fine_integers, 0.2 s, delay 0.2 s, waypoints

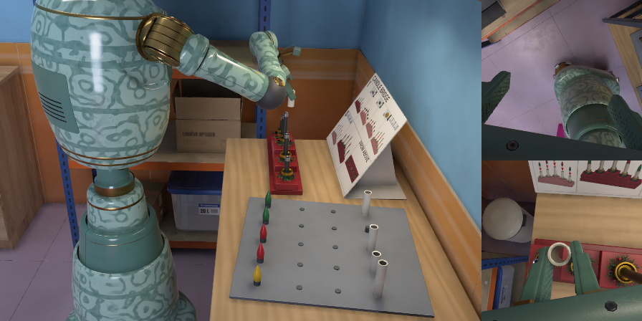R 575 -226 217, 43 -26 -87, -50 -87 1, 21. L 399 262 211, 0 0 -100, 0 -100 0, 110. Base. Camera -768 -1257 849, 65 60 -47, 69 -72 1
57514,-22587,21670,28086,-7485,7413,2080,39861,26176,21145,-31402,-8,30,11000,0,0,0

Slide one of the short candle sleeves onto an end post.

59927,-17618,17484,28374,-7060,7603,1497,39847,26154,21205,-31414,-1,7,11000,-2,-2,-2
